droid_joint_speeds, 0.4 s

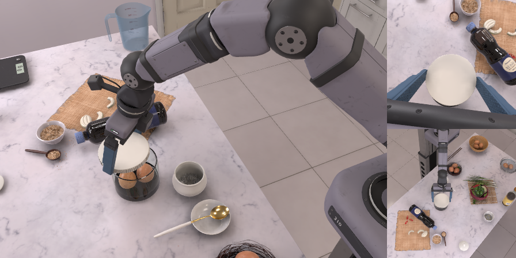R joints 47 47 82 0 35 0, 451 -425 133, 19 -21 -96, -73 -68 0, 123. Torso joints 910. Camera 520 163 809, -27 -63 -73, -92 40 0

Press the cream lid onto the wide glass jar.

[0.00, -0.06, 0.29, 0.00, -0.22, 0.00, 0.23, 0.000]
